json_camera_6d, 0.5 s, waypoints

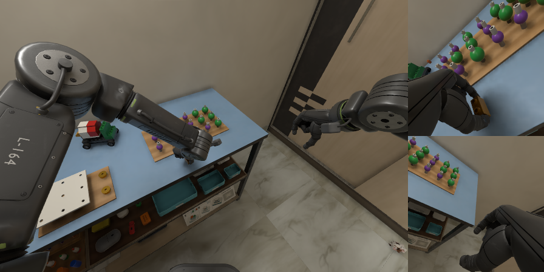R 270 6 435, 1 70 72, -17 -70 69, 26, tips 13 13 105, 13 66 105, 5 37 62, -8 33 56, -18 33 50. L -62 87 606, 1 70 71, 59 57 -57, 15, tips 13 -20 104, 14 -58 105, 5 -37 56, -8 -33 50, -18 -33 45. Base. Head 0 46. Camera 521, 0 -70 -72
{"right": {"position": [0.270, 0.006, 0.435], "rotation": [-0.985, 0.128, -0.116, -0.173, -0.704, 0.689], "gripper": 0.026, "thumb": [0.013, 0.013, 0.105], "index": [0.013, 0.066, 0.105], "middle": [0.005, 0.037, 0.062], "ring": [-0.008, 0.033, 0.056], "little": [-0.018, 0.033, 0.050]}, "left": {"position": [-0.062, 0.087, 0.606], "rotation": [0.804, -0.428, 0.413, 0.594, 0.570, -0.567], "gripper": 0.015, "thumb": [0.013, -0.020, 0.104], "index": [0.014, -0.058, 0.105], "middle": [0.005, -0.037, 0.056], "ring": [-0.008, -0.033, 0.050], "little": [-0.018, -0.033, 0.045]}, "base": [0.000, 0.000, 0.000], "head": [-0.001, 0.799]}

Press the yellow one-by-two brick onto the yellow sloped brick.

{"right": {"position": [0.269, 0.006, 0.435], "rotation": [-0.985, 0.129, -0.115, -0.173, -0.704, 0.689], "gripper": 0.025, "thumb": [0.013, 0.013, 0.105], "index": [0.013, 0.065, 0.105], "middle": [0.005, 0.037, 0.062], "ring": [-0.008, 0.034, 0.055], "little": [-0.018, 0.033, 0.050]}, "left": {"position": [-0.141, 0.080, 0.507], "rotation": [0.780, -0.471, 0.412, 0.601, 0.383, -0.701], "gripper": 0.000, "thumb": [0.015, -0.039, 0.099], "index": [0.016, -0.040, 0.100], "middle": [0.005, -0.038, 0.053], "ring": [-0.008, -0.033, 0.049], "little": [-0.018, -0.034, 0.043]}, "base": [0.000, 0.000, 0.000], "head": [-0.002, 0.799]}
